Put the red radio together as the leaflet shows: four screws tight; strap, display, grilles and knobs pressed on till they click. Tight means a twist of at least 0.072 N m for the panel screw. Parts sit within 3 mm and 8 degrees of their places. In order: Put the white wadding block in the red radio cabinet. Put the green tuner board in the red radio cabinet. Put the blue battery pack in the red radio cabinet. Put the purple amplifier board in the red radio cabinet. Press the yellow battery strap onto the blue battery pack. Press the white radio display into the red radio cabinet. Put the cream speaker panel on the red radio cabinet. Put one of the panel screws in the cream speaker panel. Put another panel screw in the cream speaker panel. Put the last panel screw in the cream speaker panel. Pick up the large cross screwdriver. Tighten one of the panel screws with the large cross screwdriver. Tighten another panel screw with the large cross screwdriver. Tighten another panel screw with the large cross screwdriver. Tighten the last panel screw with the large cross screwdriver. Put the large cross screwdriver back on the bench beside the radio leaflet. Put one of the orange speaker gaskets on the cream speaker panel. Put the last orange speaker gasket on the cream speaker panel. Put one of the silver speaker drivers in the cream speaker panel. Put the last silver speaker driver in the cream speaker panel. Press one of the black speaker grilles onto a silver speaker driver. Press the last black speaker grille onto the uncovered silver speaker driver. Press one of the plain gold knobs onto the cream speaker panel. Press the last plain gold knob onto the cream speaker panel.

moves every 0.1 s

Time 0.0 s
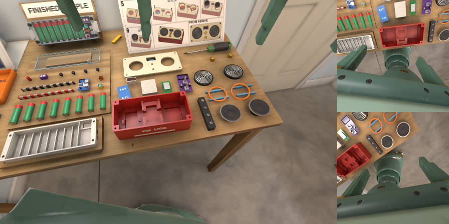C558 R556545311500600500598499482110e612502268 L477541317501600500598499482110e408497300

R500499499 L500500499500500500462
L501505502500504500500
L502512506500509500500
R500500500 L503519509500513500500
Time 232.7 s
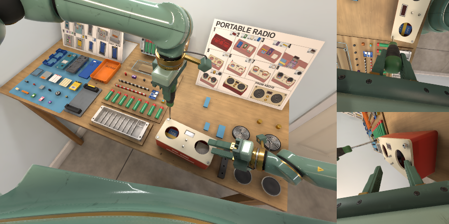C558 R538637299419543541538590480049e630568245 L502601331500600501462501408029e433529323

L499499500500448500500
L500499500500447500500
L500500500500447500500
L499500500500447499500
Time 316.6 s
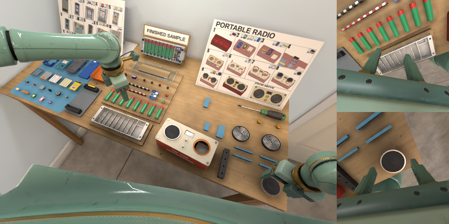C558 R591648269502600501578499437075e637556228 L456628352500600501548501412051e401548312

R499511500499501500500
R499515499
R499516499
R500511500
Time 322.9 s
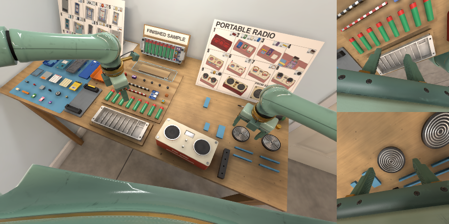C558 R580653320502600500577499437084e618574263 L456628352500600501548501412051e401548312

hold
R499500499
hold
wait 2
R499499500
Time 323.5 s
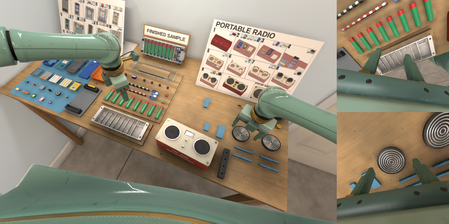C558 R580653320502600500577499437084e617575263 L456628352500600501548501412051e401548312

hold
hold
hold
R499508501
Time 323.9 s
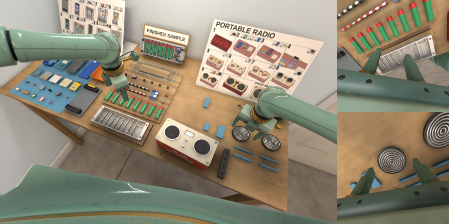C558 R580654320502600500577499437084e617575263 L456628352500600501548501412051e401548312

R499516502499501500500
R499518501
R500515501
R500509500
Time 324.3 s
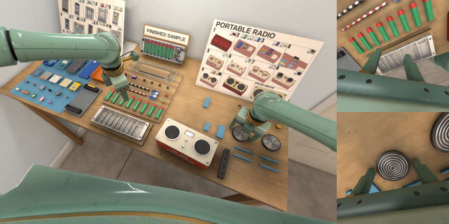C558 R580661321502600499577498436084e614578264 L456628352500600501548501412051e401548312

hold
hold
R500499499500500500460
R500499499500500500460
R500500500500500500460
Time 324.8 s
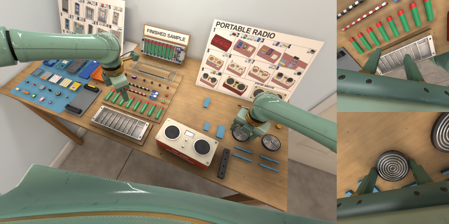C558 R580661320502600499577498436071e614579264 L456628352500600501548501412051e401548312

R500500500500500500490
R500499500500500500490
R500495500500500500490
R500489500
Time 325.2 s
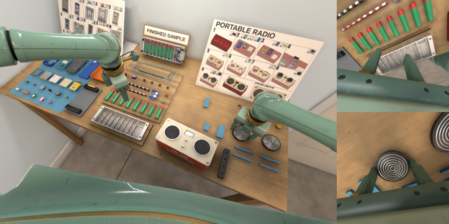C558 R580660321502600499577498436071e614578264 L456628352500600501548501412051e401548312

R500475499
R499461499
R495453499
R488455498
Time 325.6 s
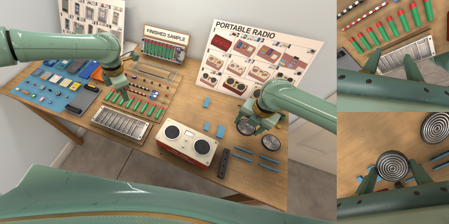C558 R578643321502600500577499436071e619572264 L456628352500600501548501412051e401548312

R473469497
R458484496499501500500
R449493496
R448498496500501500500
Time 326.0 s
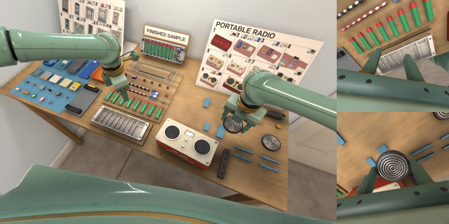C558 R560637319502600499576498435071e614570272 L456628352500600501548501412051e401548312

R448499495500501500500
R449499495500501501500
R449500495500501501500
R448500495500502500500
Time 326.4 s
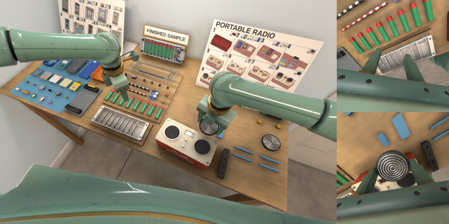C558 R537637318502600499575498434071e601573282 L456628352500600501548501412051e401548312

R448499496500502500500
R449499496
R449499495500501501500
R451500495e458506510
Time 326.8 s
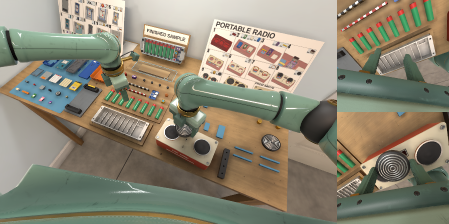C558 R515637316502600499573498432071e583574290 L456628352500600501548501412051e401548312

R463506496500501501500
R477511498
R490508499
hold
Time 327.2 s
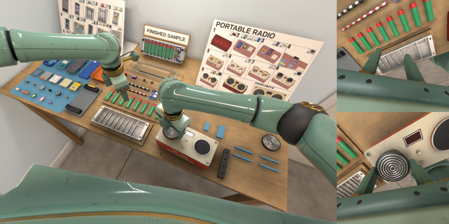C558 R506640316502600499573498431071e572577291 L456628352500600501548501412051e401548312

R500500499500500500500
hold
R500500500
R501506501
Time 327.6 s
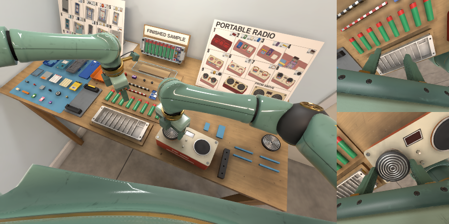C558 R506641316502600499573498431071e572577291 L456628352500600501548501412051e402548312

R501512501501500500500
R501513501
R500510500
R500507500
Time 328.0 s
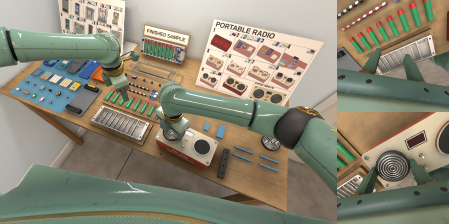C558 R506645316502600500573499431071e571580290 L456628352500600501548501412051e401548312

hold
hold
R500501500
R500499500
R500498500
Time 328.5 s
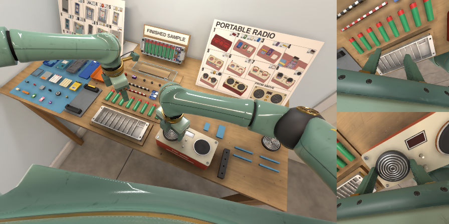C558 R506645316502600500573498431071e571580289 L456628352500600501548501412051e401548312

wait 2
R500498500500501499514
R500498500500501499510
R500499499500500500500
hold
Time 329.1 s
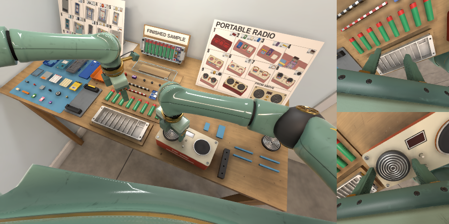C558 R506644316502600500572498431081e571579290 L456628352500600501548501412051e402548312

R501495499
R500485500
R500484500
R500492499
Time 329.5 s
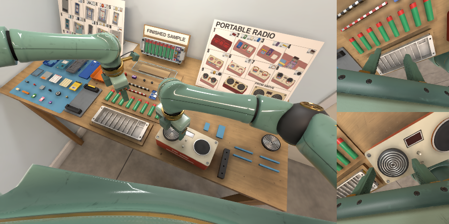C558 R506640316502600500572499431081e572577291 L456628352500600501548501412051e401548312

hold
hold
hold
R511493499500500500503
R524488499500499500500
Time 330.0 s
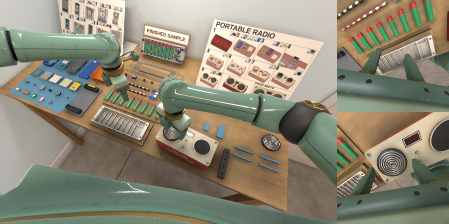C558 R508639316502600500572498431081e574576291 L456628352500600501548501412051e402548312

R539491498
R550497498500499499500
R554500497500499499500
R554500497500499500500e545499478
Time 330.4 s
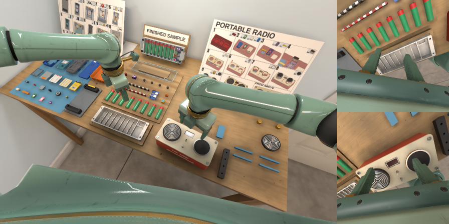C558 R528636315502600500573498432084e592574286 L456628352500600501548501412051e401548312

R554500497500499500500
R554500498500499499500
R554500498500499499500
R554500497500499500500
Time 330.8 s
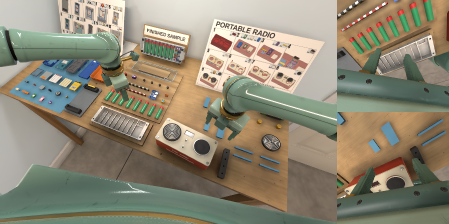C558 R551636314502600500575499433084e610571275 L456628352500600501548501412051e401548312

R554500497500499500500
R553500497500499499500
R554500497500499499500
R553500497500499500500
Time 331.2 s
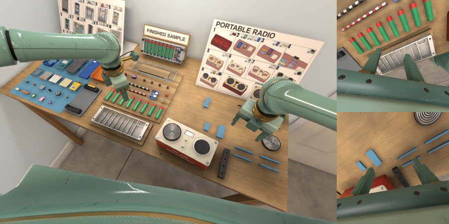C558 R575636312502600500576499435084e623566261 L456628352500600501548501412051e401548312

R554500497500499500500
R554500497500499499500
R552502498500499499500
R548508498
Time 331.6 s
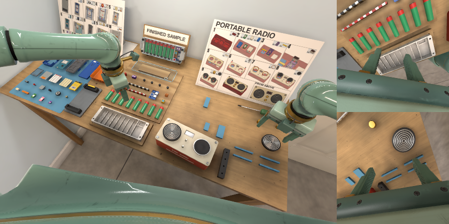C558 R598636311502600500577499436084e631562250 L456628352500600501548501412051e401548312

R534522498500499500500
R519534499
R507535500501500499500
R501530500
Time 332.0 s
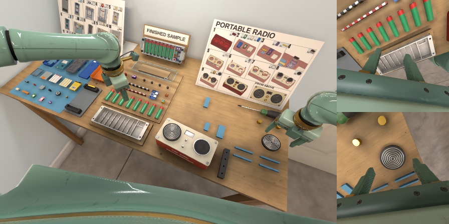C558 R609649310502600500577499437084e630565248 L456628352500600501548501412051e401548312

R499518499
hold
hold
hold
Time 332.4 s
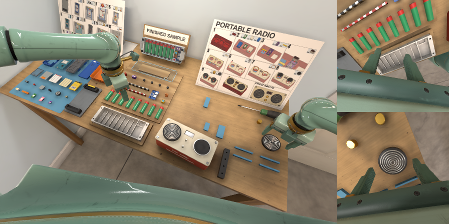C558 R609653310502600501577499437084e629567248 L456628352500600501548501412051e401548312

R500508500499500501500
R499515500497500501500
R499517500498500501500
R500515500
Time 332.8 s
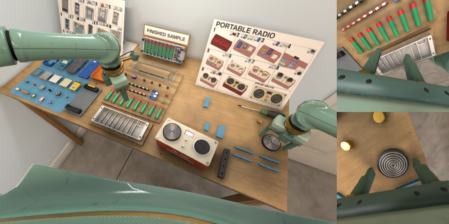C558 R608659310501600498577498437084e627570250 L456628352500600501548501412051e401548312

R500508500
hold
hold
R500500499500500500460
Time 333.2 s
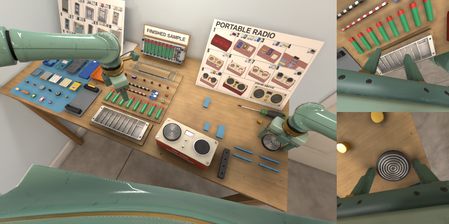C558 R608661310501600498577498437084e626571251 L456628352500600501548501412051e401548312

R500500499500500500460
R500499500500500500460
R500499500500500500490
R500499500500500500490
R500496499500500500490
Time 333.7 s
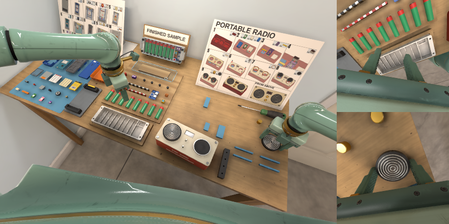C558 R608661310501600498577498437071e626571251 L456628352500600501548501412051e401548312

R500489499
R500474500
R499460500
R495453499
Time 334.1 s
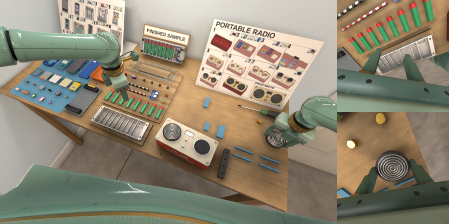C558 R608650310501600499577498437071e629566248 L456628352500600501548501412051e401548312

R487454497
R471469496499501500500
R457485494
R449495493500501500500
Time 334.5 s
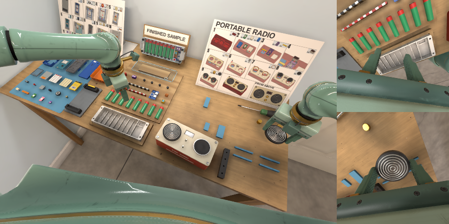C558 R597637309501600498577498436071e631562250 L456628352500600501548501412051e401548312

R447498493500502500500
R448499493
R448500493499501501500
R448500493500502501500
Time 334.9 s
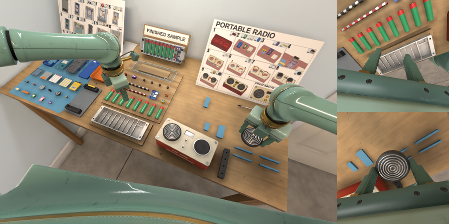C558 R574636306502600498575498434071e624567259 L456628352500600501548501412051e401548312

R448500492
R447499492500501500500
R448499493499501500500
R448500493499501500500
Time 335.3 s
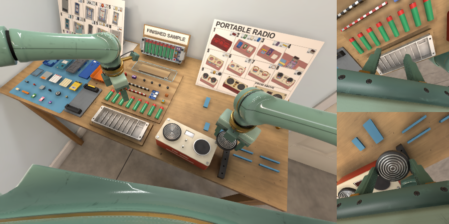C558 R551636303502600498574497432071e613573271 L456628352500600501548501412051e401548312

R451501493500502501500
R463505494
R476510496
R489509498
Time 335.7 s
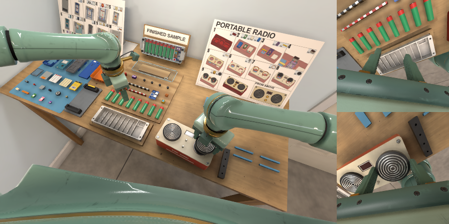C558 R534639301501600498572498431071e601577279 L456628352500600501548501412051e401548312

R497503499
R500500500500500500500
hold
R500500499
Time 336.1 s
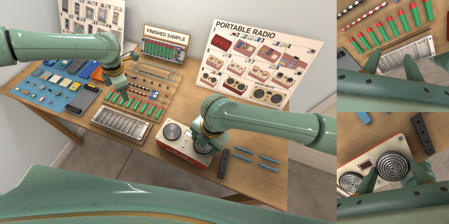C558 R533640301501600498572498431071e600578279 L456628352500600501548501412051e401548312

R500503499501500500500
R499507498502500499500
R499509498
R500508500
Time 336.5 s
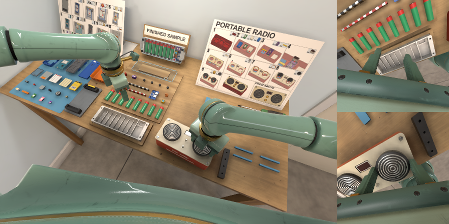C558 R533643301502600500572498431071e600579278 L456628352500600501548501412051e401548312

R500508500
R500507499
R500505499
hold
hold
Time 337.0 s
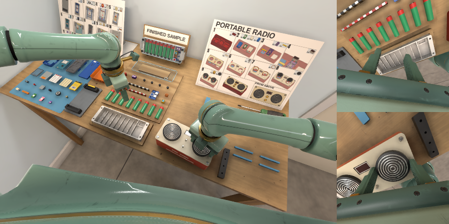C558 R533645301502600500572498431071e599580278 L456628352500600501548501412051e401548312

R500501500
R500499500
R500498500
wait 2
R500498499500500500514
